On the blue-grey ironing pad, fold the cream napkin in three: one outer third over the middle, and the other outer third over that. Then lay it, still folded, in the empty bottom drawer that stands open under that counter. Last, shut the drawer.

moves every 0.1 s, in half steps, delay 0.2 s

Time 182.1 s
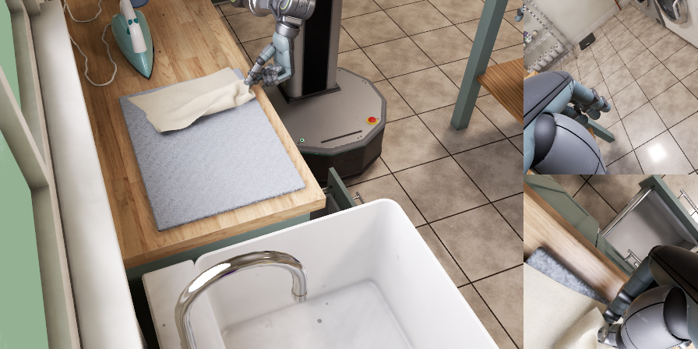C547 R485744563423546456543589516000t515547649i520562650m508553575r488551566l474550561e483722648 L676718578500600500466500594114t518513647i525376648m505376649r485375645l467377622e659706676

hold
hold
R498494502498500500500
R496474498490502501500
R494448494482504499500
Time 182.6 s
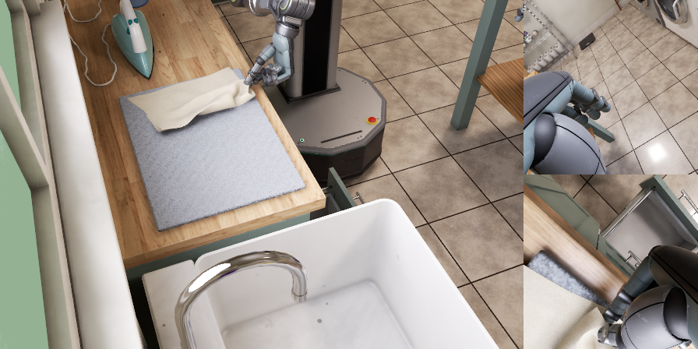C547 R485745564423545456543589516000t515547649i520562650m508553575r488551566l474550561e483722649 L676718578500600500466500594114t518513647i525376648m505376649r485375645l467377622e659706676

R489430489478504500500
R485420485480502498500
R481418483484500499500
R479422482486500499500
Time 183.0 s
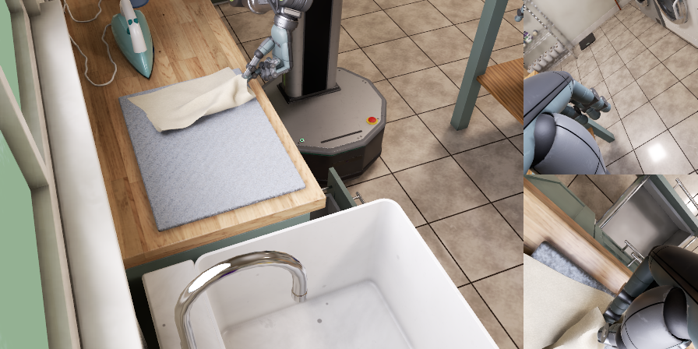C547 R484737562422542453543590508000t515547649i520562650m508553575r488551566l474550561e481722649 L676718578500600500466500594114t518513647i525376648m505376649r485375645l467377622e659706676

R485442487
hold
R498484498498500500500
hold
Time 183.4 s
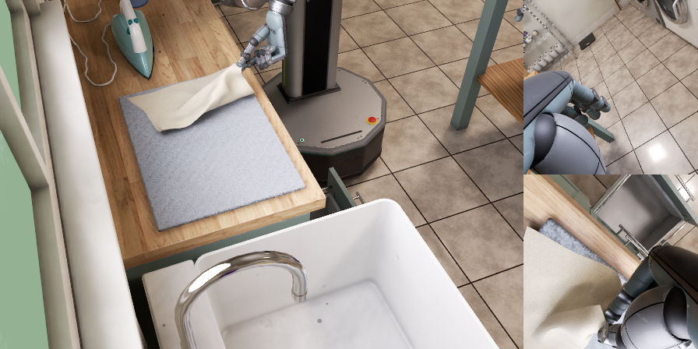C547 R481726559423539450544590502000t515547649i520562650m508553575r488551566l474550561e476719644 L676718578500600500466500594114t518513647i525376648m505376649r485375645l467377622e659706676

hold
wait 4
R506518504500500504500
R512538505503502508500
R517554507503504512500
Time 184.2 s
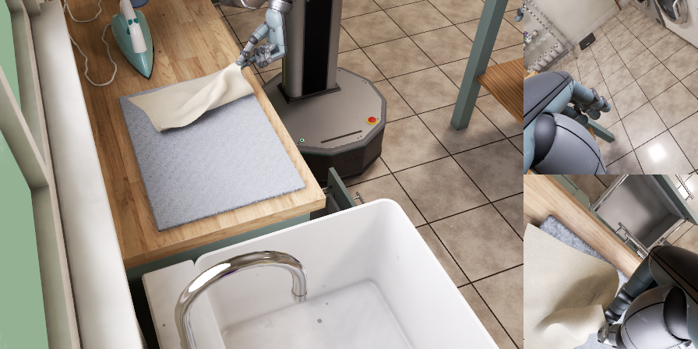C547 R481725559423539450544590502000t515547649i520562650m508553575r488551566l474550561e475719643 L676718578500600500466500594114t518513647i525376648m505376649r485375645l467377622e659706676

R519560507501504512500
R519560509499506510500
R517560509499506508500
R513556511496508506500
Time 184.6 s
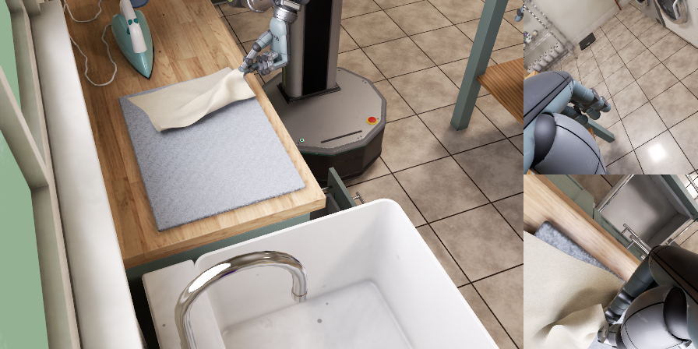C547 R483732559420536452540592502000t515547649i520562650m508553575r488551566l474550561e482721647 L676718578500600500466500594114t518513647i525376648m505376649r485375645l467377622e659706676

R511550509498506506500
R507532508498504504500
R504516506
hold
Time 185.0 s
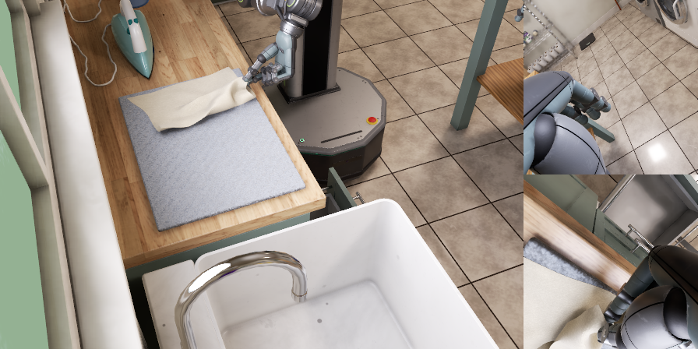C547 R485741561417532455536593500000t515547649i520562650m508553575r488551566l474550561e488724652 L676718578500600500466500594114t518513647i525376648m505376649r485375645l467377622e659706676

hold
hold
hold
Rt504511497i502490497m500500501r500500501l500500501
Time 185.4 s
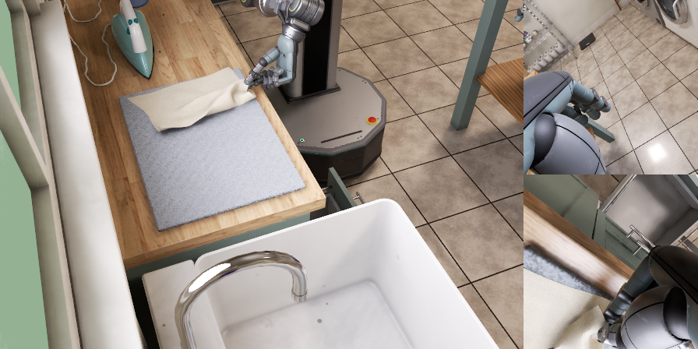C547 R485743561416531455535594499000t515547649i520562650m508553575r488551566l474550561e490724653 L676718578500600500466500594114t518513647i525376648m505376649r485375645l467377622e659706676

Rt503504498i500498499m500499506r500497503l501499502
Rt503496499i499507500m500501509r501496507l501498505
Rt502495499i498513501m500499511r500498510l501497508
Rt502495499i498514500m500499508l501498507
Ri499506499m500500503
Ri500500499m500500502r500500502l500500502
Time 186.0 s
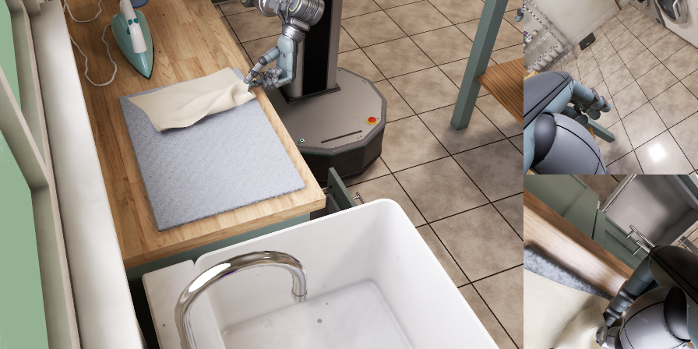C547 R485743561416531455535594499000t518544648i519566650m508553584r488547573l474547566e490724653 L676718578500600500466500594114t518513647i525376648m505376649r485375645l467377622e659706676

Ri500498500
Rr500500501
Rt500500501i500499500
R498500504494502496500
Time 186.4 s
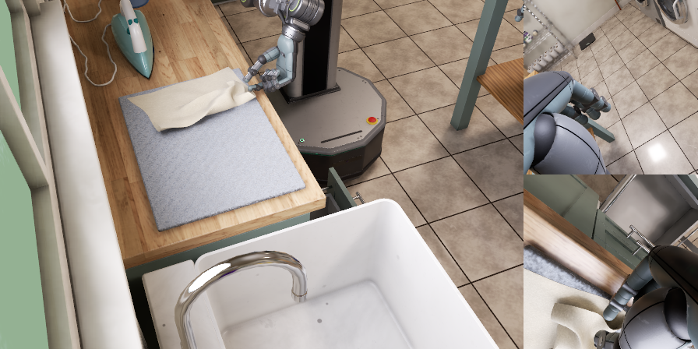C547 R485743561416531455535594499004t518540647i518572649m508552588r488548578l474546570e490724653 L676718578500600500466500594114t518513647i525376648m505376649r485375645l467377622e659706676

R497502508487504493500
R495504514479508488500
R493506517475510486500
R493506519471510484500
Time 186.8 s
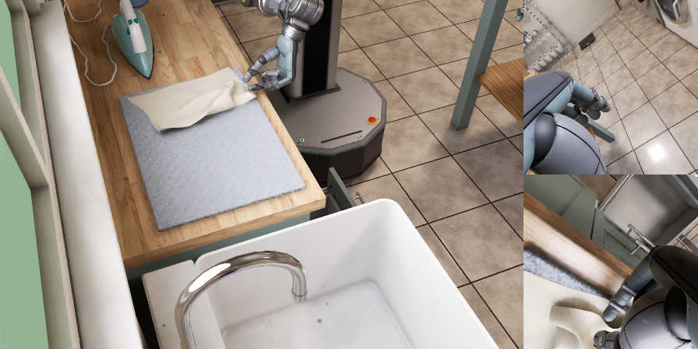C547 R485743561416531455536593496004t518540648i519571649m508552589r488548578l474547570e489725654 L676718578500600500466500594114t518513647i525376648m505376649r485375645l467377622e659706676

R493506519471510486500
R495506516475508488500
hold
hold
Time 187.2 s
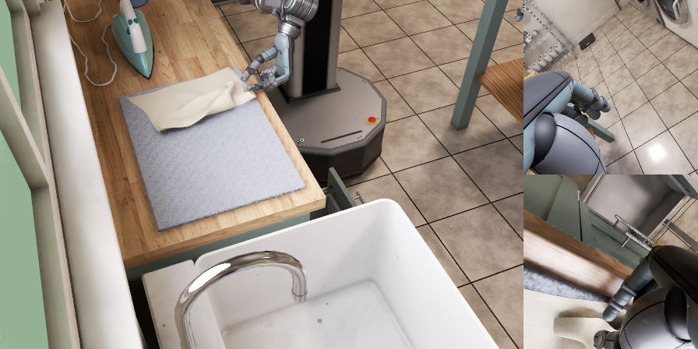C547 R484745564416531456543589481004t518540648i519571649m508552589r488548578l474547570e487726661 L676718578500600500466500594114t518513647i525376648m505376649r485375645l467377622e659706676

hold
hold
hold
R495490508491506489500t500497500i499503500
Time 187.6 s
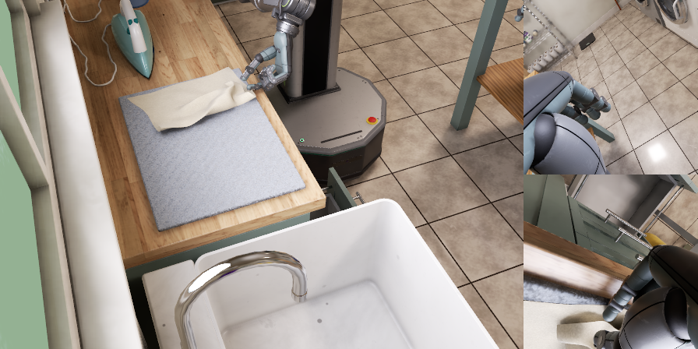C547 R484745565416531455545586474004t518540648i519571649m508552589r488548578l474547570e486727665 L676718578500600500466500594114t518513647i525376648m505376649r485375645l467377622e659706676

R489480515482512477500t500494500i499506500
R482474521476516468500
R476474524471518464500
R471480520471520466500i500502500
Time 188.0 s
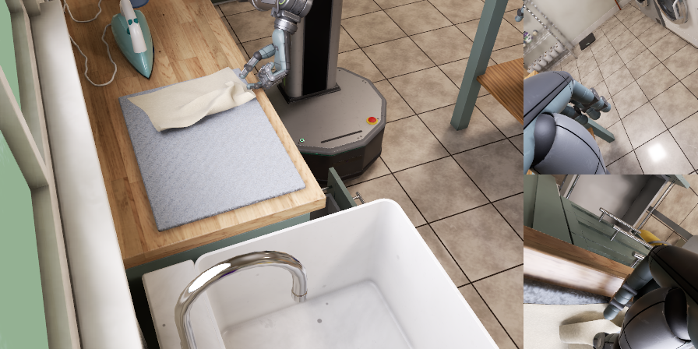C547 R483744566417534457549581468009t518536648i518575649m508552589r488548578l474547570e485727666 L676718578500600500466500594114t518513647i525376648m505376649r485375645l467377622e659706676

R473486516471522466500
R471492514472524468500
R467496513470524468500
R463498515470524468500
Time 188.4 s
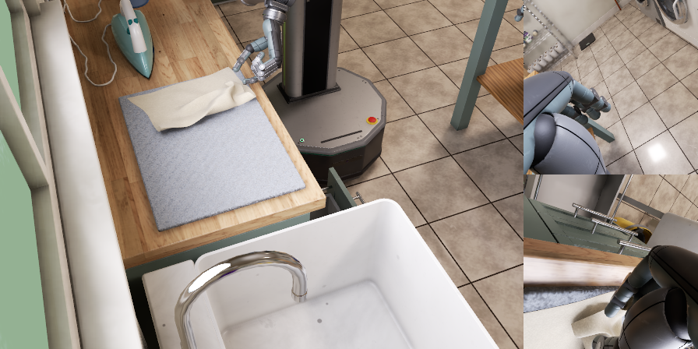C547 R479742569419543460559564451013t518534648i518577649m508552589r488548578l474547570e475727670 L676718579500600500466500594114t518513647i525376648m505376649r485375645l467377622e659706676

R461498515470524468500
R465498515470524468500
R469502512472522470500
R475510510478516478500
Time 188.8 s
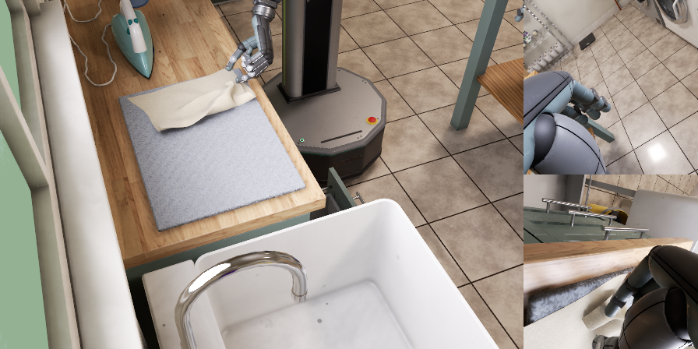C547 R474742571422551463560545434013t518534648i518577649m508552589r488548578l474547570e465725676 L676718578500600500466500594114t518513647i525376648m505376649r485375645l467377622e659706676

R479518508485510485500
R484524507
R488524505
hold
